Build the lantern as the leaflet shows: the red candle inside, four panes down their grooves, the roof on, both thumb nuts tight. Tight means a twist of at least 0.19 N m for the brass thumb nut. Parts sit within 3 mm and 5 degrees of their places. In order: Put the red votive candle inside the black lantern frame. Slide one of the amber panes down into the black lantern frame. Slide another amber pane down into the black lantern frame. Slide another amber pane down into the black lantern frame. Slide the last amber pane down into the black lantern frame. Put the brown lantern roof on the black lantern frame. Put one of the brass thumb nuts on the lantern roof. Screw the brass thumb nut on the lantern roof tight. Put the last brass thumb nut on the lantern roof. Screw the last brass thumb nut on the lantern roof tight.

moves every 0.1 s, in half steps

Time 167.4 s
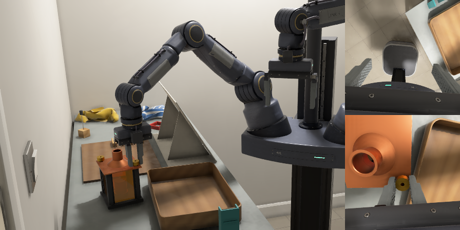C517 R463644576500600501594500534024e513549625 L578591543500600500409500541110e648527577

R501498501500620503500
R501496501500620503500
R501496501500618503500e520496469
R501496501500618503500
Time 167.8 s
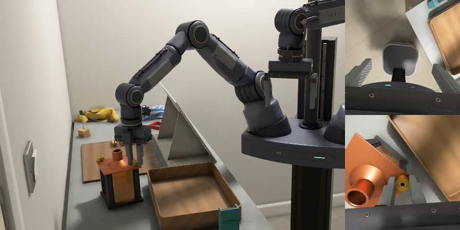C517 R463644576500600501587500451024e516548621 L578591543500600500409500541110e648527577

R501496501501608501500
R501496501501598501500
R501496501501602501500
R501496501500612503500
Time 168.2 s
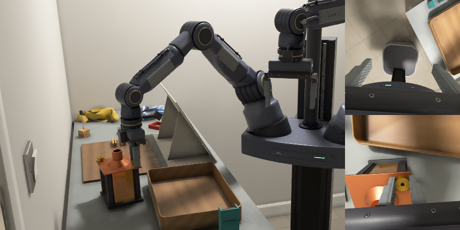C517 R463644576501600501530500405024e519548616 L578591543500600500409500541110e648527577

R501496501501616504500
R501496501503622503500
R501496501501620501500
R501496501500622503500
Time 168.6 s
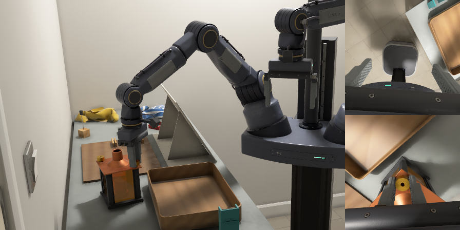C517 R463644576500600501449501414024e523548611 L578591543500600500409500541110e648527577

R501496501500622503500
R501496501500622503500
R501496501500622503500
R501496501500620503500
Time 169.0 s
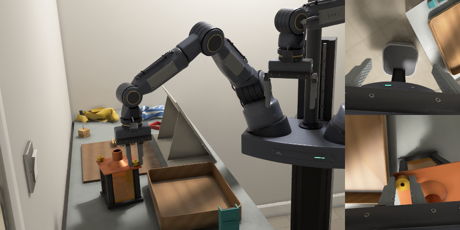C517 R463644576501600501401501484024e527549605 L578591543500600500409500541110e648527577

R501496501500620503500
R501496501500620503500
R501496501500620503500
R501494501500610503500
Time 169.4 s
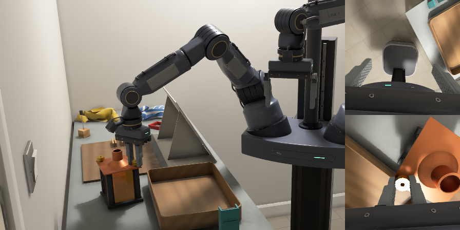C517 R463644576501600500424500564024e530552599 L578591543500600500409500541110e648527578

R501494501501572501500
R501494501501528501500
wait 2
R501494501501500501515
R501494501501500501510
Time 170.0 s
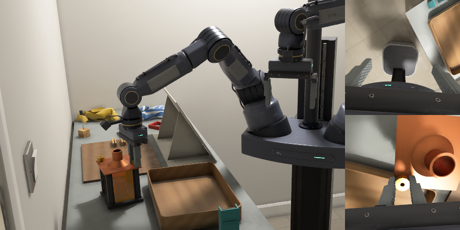C517 R463644576500600501448500585024e532553597 L578591543500600500409500541110e648527578

hold
hold
hold
hold
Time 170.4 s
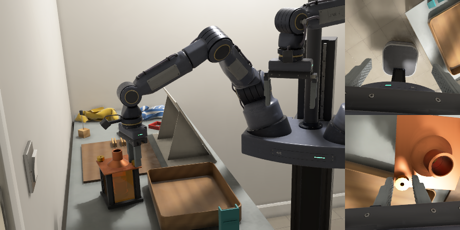C517 R463643576500600501448499585034e532553597 L578591543500600500409500541110e648527577

R504500501500476500500
R504500501500430500500
R503500503500394500500
R503498503500382500500
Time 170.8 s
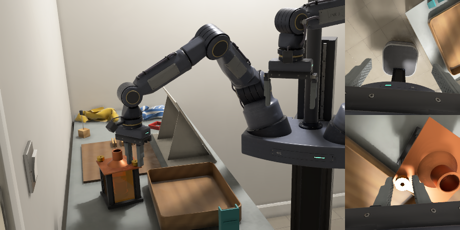C517 R463644576500600501412499548034e530551600 L578591543500600500409500541110e648527577

R503498503501380499500
R503498500501378499500
R503498500500380497500
R503496500499382499500
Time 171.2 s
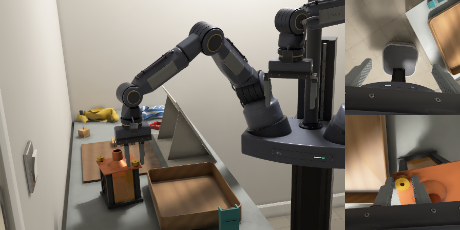C517 R463644576500600501403500474034e526549606 L578591543500600500409500541110e648527577

R503498503500380500500
R503498503500378500500
R503498500501380499500
R503498500501380499500
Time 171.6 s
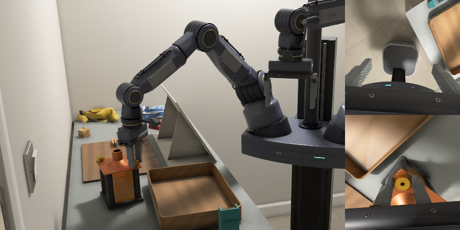C517 R463644576500600501466501406034e522548612 L578591543500600500409500541110e648527577

R503498500501380499500
R503498503500380497500
R501498501500388497500
R501498501500402500500
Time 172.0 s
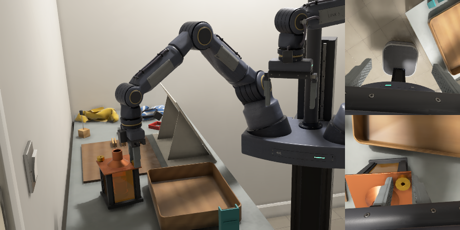C517 R463644576500600501547501412034e518548617 L578591543500600500409500541110e648527577

R503498500500404500500
R504498501500394500500
R504498501501382499500
R503498503501378499500
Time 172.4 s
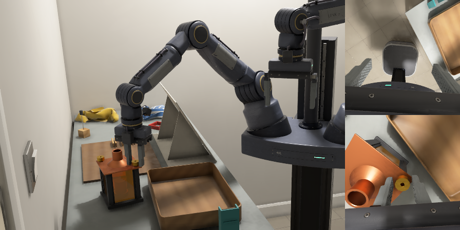C517 R463644576499600502596501470034e516548621 L578591543500600500409500541110e648527577

R501498501500380497500
R501498501499382499500
R503498500499378499500
R504498501500382500500
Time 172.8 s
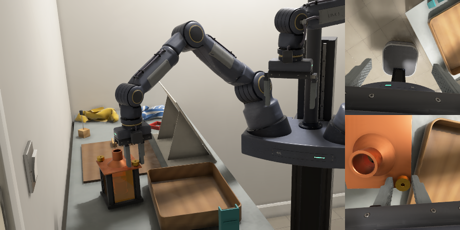C517 R463644576500600501585500553034e512549626 L578591543500600500409500541110e648527577

R504498501500380500500
R503498500500382500500
R503498500501404499493
R503498500500450500500
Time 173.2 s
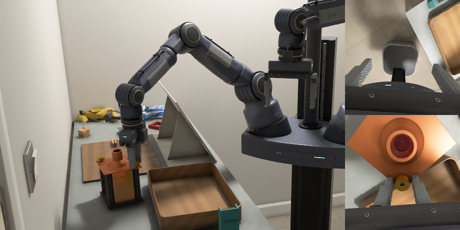C517 R463644576500600501528499596034e509551629 L578591543500600500409500541110e648527577

hold
R503496503500500500493
R503498503500500500493
hold
hold
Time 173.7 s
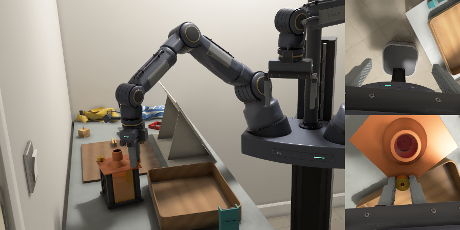C517 R463644576499600501526500597024e509551630 L578591543500600500409500541110e648527577

R503498503500502500493
R503498503500524500504
R503498503500568500500
R503498503500606500500
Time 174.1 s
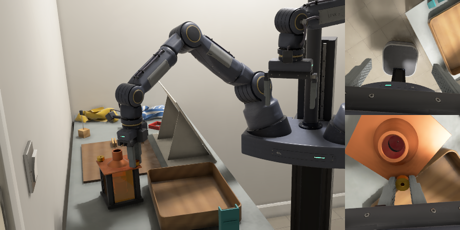C517 R463644576500600501554500584023e510551629 L578591543500600500409500541110e648527577

R503498500500618500500e519492470
R501498501500622503500
R501498501500622503500
R501498501500622503500
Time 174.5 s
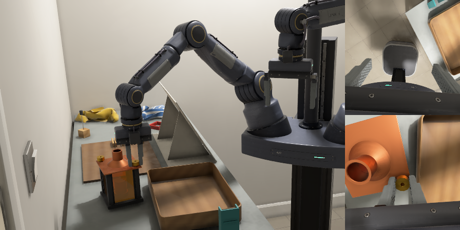C517 R463644576500600501599500513024e514549624 L578591543500600500409500541110e648527577

R501498501500618503500
R501498501500620503500
R501496501500620503500
R501496501501612501500
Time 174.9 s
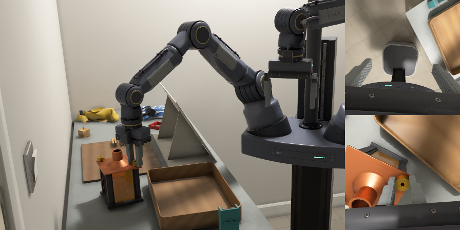C517 R463644576500600501575500434024e517548619 L578591543500600500409500541110e648527577

R501496501501598501500
R501496501500596503500
R501496501500606503500
R501496501500616503500
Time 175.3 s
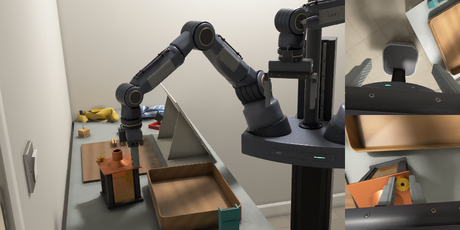C517 R463644576500600501510501401024e520548615 L578591543500600500409500541110e648527577

R501496501501622501500
R501496501501618501500
R501496501500620503500
R501496501500620503500
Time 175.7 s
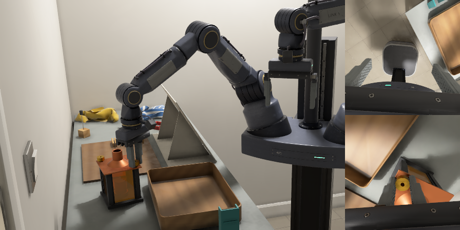C517 R463644576500600500432501427024e523548610 L578591543500600500409500541110e648527577

R501496501500622503500
R501496501501624501500
R501496501501622501500
R503496500501596501504
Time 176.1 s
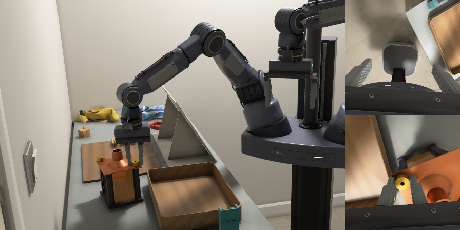C517 R463644576500600501400500503026e527550604 L578591543500600500409500541110e648527577

R501496499499548501500
R503498500499514501500
R501498501499502501504
hold
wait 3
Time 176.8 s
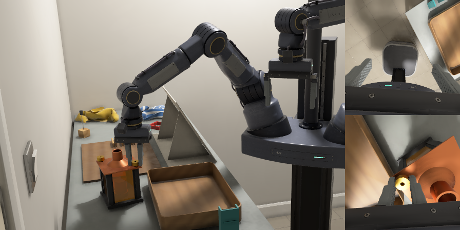C517 R463644576500600501401500516024e528550603 L578591543500600500409500541110e648527577

R501498501500524500500
R501498501500550500500
R503498500500560503500
R501498499500560503500
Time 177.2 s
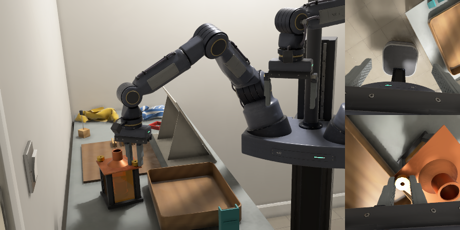C517 R463644576500600501409500541025e529551601 L578591543500600500409500541110e648527577

R501498501500540500500
R503498503500518500504
R503498503
hold
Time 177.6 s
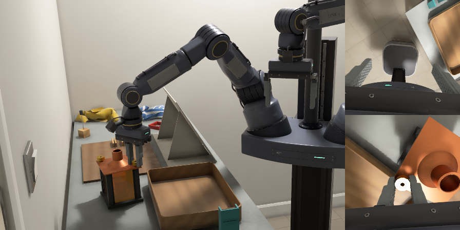C517 R463644576500600500418500557025e530551600 L578591543500600500409500541110e648527577

hold
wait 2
R503498503500500500515
R503498503500500500509
hold
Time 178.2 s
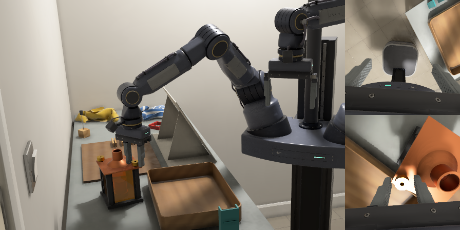C517 R463644576500600500418500557040e530551600 L578591543500600500409500541110e648527577

hold
hold
R503496500500500500504
hold
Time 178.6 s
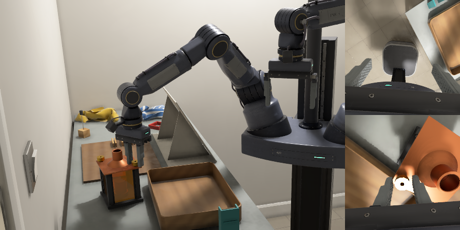C517 R463644576500600501418500557034e530551600 L578591543500600500409500541110e648527577

hold
hold
hold
R501474501
R503446500
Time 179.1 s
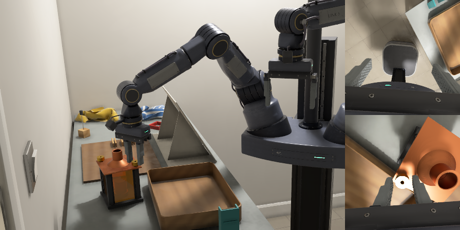C517 R463641576500600501418500557034e530551600 L578591543500600500409500541110e648527577

R503416500
R506400500500500500540
R504394501501500501540
R504398501500500500540
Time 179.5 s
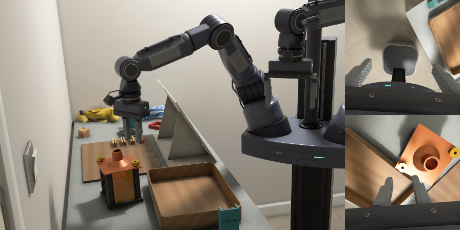C517 R463621576499600501418499557034e534544605 L578591543500600500409500541110e648527577

R503418500500500500540
R503442500500500500540
R503472500500500500540
R503488503500500500540
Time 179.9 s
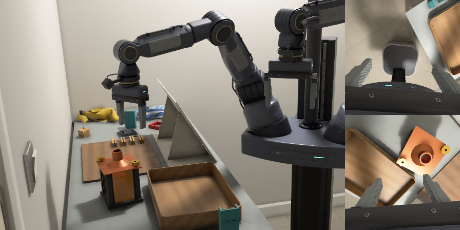C517 R463611576500600500418499557074e535542607 L578591543500600500409500541110e648527577

R503498503500500500536
hold
hold
hold
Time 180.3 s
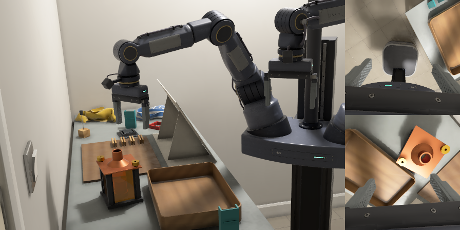C517 R463611576500600501418499557100e535541608 L578591543500600500409500541110e648527577

hold
hold
hold
hold
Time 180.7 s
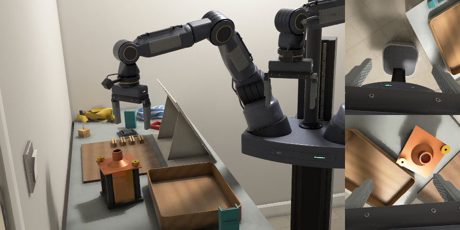C517 R463611576500600501418499557110e535542608 L578591543500600500409500541110e648527577

hold
hold
hold
hold
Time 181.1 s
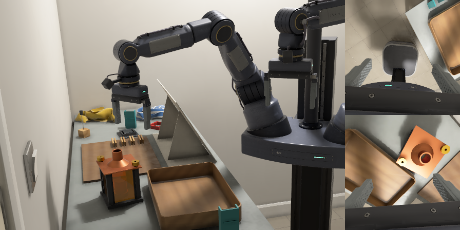C517 R463611576500600501418499557110e535542608 L578591543500600500409500541110e648527577

done
